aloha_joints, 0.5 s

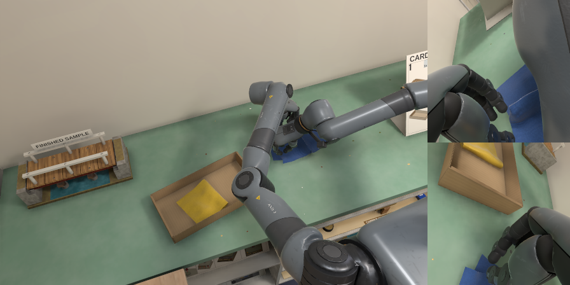R joints 89 51 -99 109 70 -33 18, 567 15 59, 14 -11 -98, 38 92 -5, 0, tips 17 37 122, 24 55 124, 6 44 74, -13 41 66. L joints 68 20 -47 61 85 -70 -42, 661 -52 73, 1 0 -100, -9 100 0, 25, tips 17 -26 124, 25 -68 125, 6 -67 125, -14 -67 121. Torso joints 649. Camera -50 464 1027, 60 -19 -77, -38 -92 -7
[1.184, 0.342, -0.827, 1.058, 1.475, -1.226, -0.739, 0.27, 0.017, -0.026, 0.124, 0.025, -0.068, 0.125, 0.006, -0.067, 0.125, -0.014, -0.067, 0.121, 1.555, 0.887, -1.725, 1.906, 1.213, -0.581, 0.312, 0.00, 0.017, 0.037, 0.122, 0.024, 0.055, 0.124, 0.006, 0.044, 0.074, -0.013, 0.041, 0.066, 0.649]

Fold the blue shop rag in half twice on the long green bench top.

[1.199, 0.353, -0.789, 0.963, 1.541, -1.304, -0.913, 0.27, 0.017, -0.025, 0.124, 0.025, -0.069, 0.125, 0.006, -0.067, 0.125, -0.015, -0.067, 0.121, 1.599, 0.856, -1.728, 1.875, 1.432, -0.569, -0.143, 0.02, 0.017, 0.033, 0.124, 0.025, 0.059, 0.125, 0.006, 0.044, 0.075, -0.013, 0.041, 0.066, 0.649]
